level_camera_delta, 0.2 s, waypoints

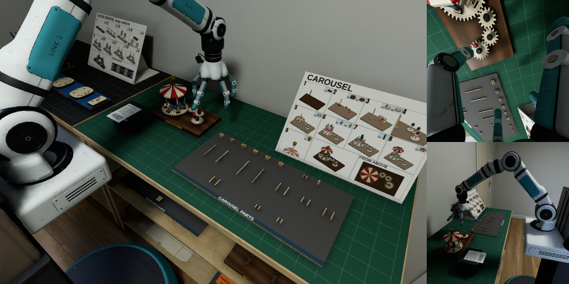R 8 496 853, 3 100 0, 94 -3 -33, 139, tips 0 -78 146, 112 -37 129, 45 62 147, -45 62 147, -111 -36 131. Base. Camera 644, 1 65 76, 100 -1 0

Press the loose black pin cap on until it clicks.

R529456403499500500499t500500500i499500500m500500500r500500500l498499499 B500500500
